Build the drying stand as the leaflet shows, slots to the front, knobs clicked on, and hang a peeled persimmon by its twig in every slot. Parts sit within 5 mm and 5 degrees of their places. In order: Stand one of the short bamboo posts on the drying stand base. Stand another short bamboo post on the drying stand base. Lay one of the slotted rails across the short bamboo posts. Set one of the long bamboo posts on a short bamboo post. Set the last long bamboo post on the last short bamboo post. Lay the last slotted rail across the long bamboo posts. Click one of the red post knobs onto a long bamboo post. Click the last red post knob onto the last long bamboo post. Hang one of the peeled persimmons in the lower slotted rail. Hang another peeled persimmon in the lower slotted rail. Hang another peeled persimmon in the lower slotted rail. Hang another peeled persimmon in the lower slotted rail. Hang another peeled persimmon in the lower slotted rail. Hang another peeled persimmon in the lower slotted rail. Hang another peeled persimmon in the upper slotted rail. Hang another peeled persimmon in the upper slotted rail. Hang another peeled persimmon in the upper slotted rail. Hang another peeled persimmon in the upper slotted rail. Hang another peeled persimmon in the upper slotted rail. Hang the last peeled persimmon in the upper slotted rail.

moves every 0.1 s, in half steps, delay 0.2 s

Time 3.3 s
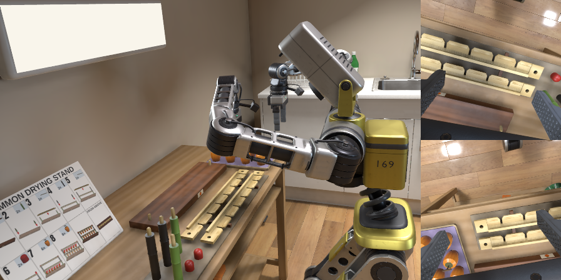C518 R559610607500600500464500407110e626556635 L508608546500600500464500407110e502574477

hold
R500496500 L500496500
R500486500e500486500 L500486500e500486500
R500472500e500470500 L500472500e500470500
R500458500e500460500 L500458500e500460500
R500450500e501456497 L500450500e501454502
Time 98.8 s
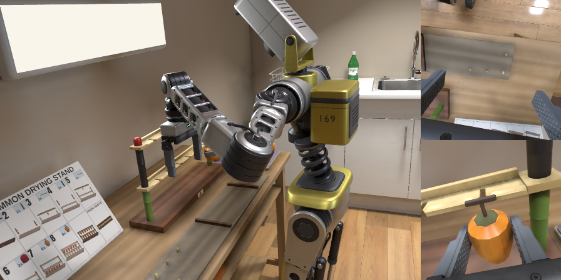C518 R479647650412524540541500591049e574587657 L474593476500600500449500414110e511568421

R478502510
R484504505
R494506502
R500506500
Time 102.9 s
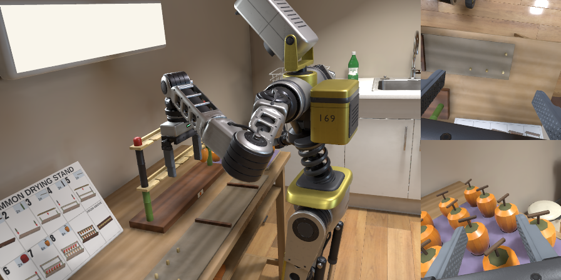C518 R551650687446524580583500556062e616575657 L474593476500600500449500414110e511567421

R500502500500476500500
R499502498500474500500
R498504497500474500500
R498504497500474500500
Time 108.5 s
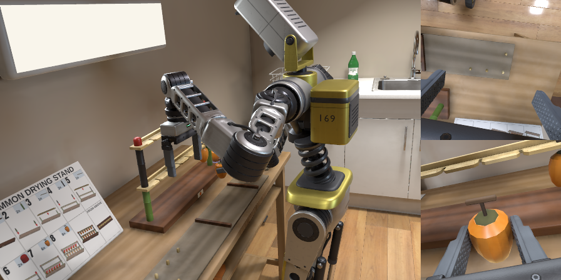C518 R492649603408524531532500595049e575607647 L474593476500600500449500414110e511567421

R420486421e424522430
R422486419500500500500e426518426
R423486421e430512421
R421486422e435506418
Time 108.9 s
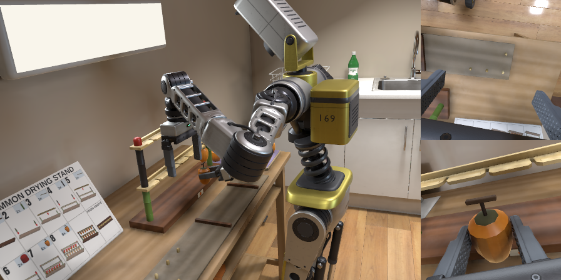C518 R475646586408524531532500595049e558614633 L474593476500600500449500414110e511567421

R421486422498500501500e439500413
R421488422498500501497e443494411
R430488428500500500500
R443490441
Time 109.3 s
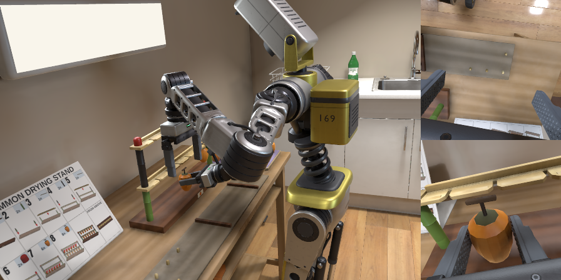C518 R455643566408524532533500594049e541615610 L474593476500600500449500414110e511567421

R463494462
R483498485
hold
hold
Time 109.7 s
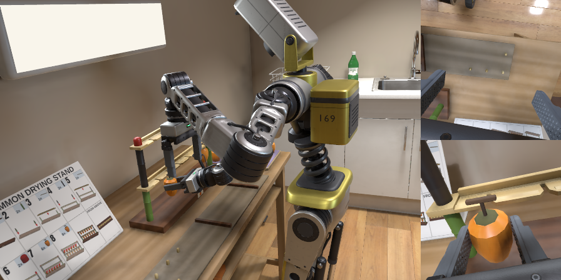C518 R447642558409524532533500594048e536613599 L474593476500600500449500414110e511567421

hold
R501520502
R498536504
R475530513
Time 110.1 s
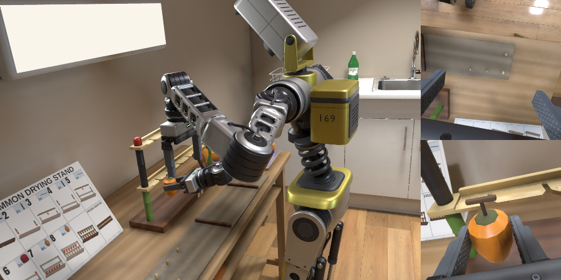C518 R447643558408524532533500594048e536613599 L474593476500600500449500414110e511567421

R452510521
R450500523
R463500517
R473500513
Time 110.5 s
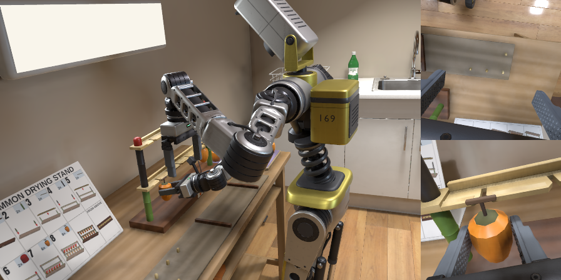C518 R439647562408524532533500594048e534612596 L474593476500600500449500414110e511567421

R476500511
R485504507
R494508502
R500506500
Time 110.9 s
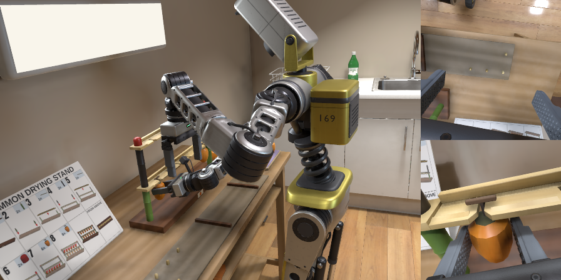C518 R434648564408524532533500594048e533611594 L474593476500600500449500414110e511567421

hold
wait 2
R500502500500500500514
hold
hold
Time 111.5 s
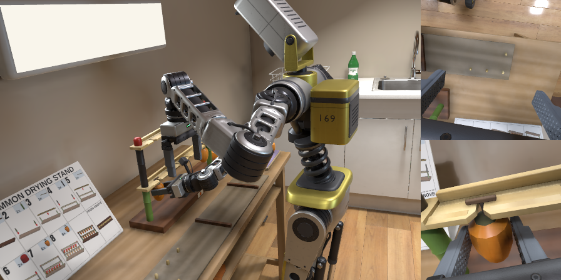C518 R434648564408524532533500594048e533611593 L474593476500600500449500414110e511567421

hold
R517496494
R547492484
R565490489
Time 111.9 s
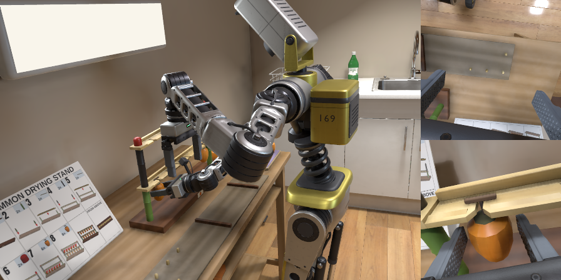C518 R434649564408524532533500594062e533611593 L474593476500600500449500414110e511567421

R564490507
R559494536e525508565
R555496567
R552496588
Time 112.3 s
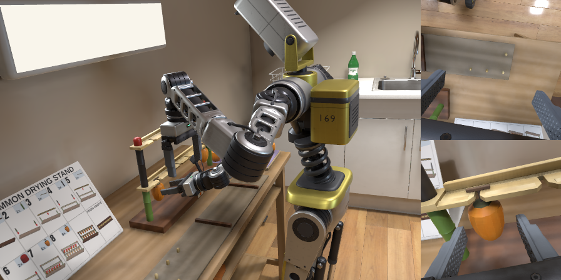C518 R445647562408524532533500595062e537614601 L474593476500600500449500414110e511567421

R552498595
R553498597
R553496597
R553496597500498500500e560472585
